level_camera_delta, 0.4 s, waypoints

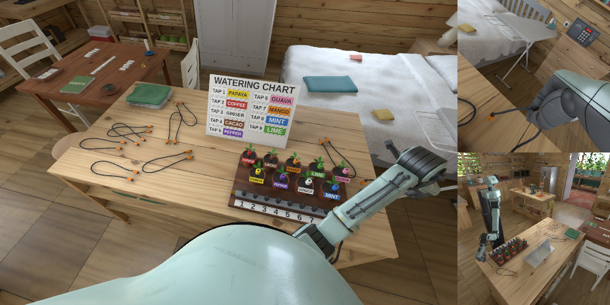R 591 600 297, 0 99 11, 100 0 1, 0, tips 19 48 149, 23 61 150, 8 54 76, -13 52 68. Base. Camera 1548, 0 79 61, 100 0 0

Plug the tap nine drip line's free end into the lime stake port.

R500524484500500500500t501511496i501490496m500500500r500499500
